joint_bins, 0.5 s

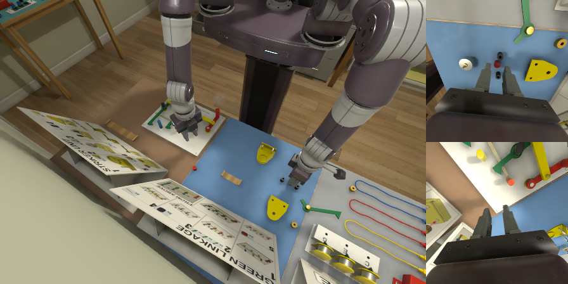R joints -16 41 44 76 0 19 -51, 431 -82 100, -1 0 -100, -91 40 1, 28. L joints 22 62 16 102 -42 0 -77, 373 316 50, 0 0 -100, 99 -12 0, 28. Torso joints 848. Base. Camera 742 232 727, -44 -30 -85, -53 85 -3

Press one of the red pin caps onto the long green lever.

114 195 88 60 123 169 205 74 128 127 129 128 128 128 128 76 128 128 128 128
